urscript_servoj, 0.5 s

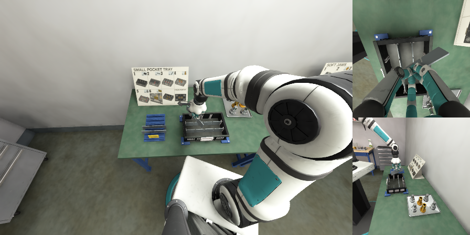R joints -33 12 121 1 43 68, 434 249 171, 5 4 -100, 82 -58 2, 2, tips 0 -2 145, 10 -2 148, 6 11 146, -6 11 146, -10 -2 148. Torso joints 717. Base. Camera 6 213 799, 50 19 -85, 35 -94 0
servoj([-0.5821, 0.2081, 2.1184, 0.0090, 0.7506, 1.1899])
rq_move(252)
set_thumb([0.000, -0.002, 0.145])
set_index([0.010, -0.002, 0.148])
set_middle([0.006, 0.011, 0.146])
set_ring([-0.006, 0.011, 0.146])
set_little([-0.010, -0.002, 0.148])
set_torso([0.717])
set_base([0.000, 0.000, 0.0000])

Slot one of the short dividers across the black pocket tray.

servoj([-0.3586, 0.1661, 2.1844, 0.0119, 0.7154, 1.3309])
rq_move(229)
set_thumb([0.000, 0.017, 0.132])
set_index([-0.022, 0.007, 0.122])
set_middle([-0.008, -0.013, 0.126])
set_ring([0.008, -0.013, 0.126])
set_little([0.020, 0.007, 0.123])
